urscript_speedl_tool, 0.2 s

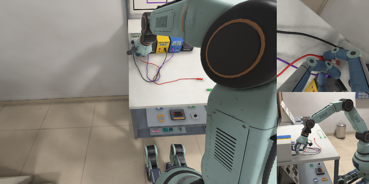R 5 432 538, -20 91 37, -10 -40 91, 17, tips 0 28 102, 9 4 129, -10 4 129. Base. Camera 451, 0 84 55, 100 0 0

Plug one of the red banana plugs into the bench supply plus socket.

speedl(in_tool([0.001, 0.010, 0.007, 0.05, 0.04, 0.00]), a=5)
rq_move(251)
set_thumb([0.000, 0.000, 0.000])
set_index([0.000, 0.000, 0.000])
set_middle([0.000, 0.000, 0.000])
set_base([0.000, 0.000, 0.00])
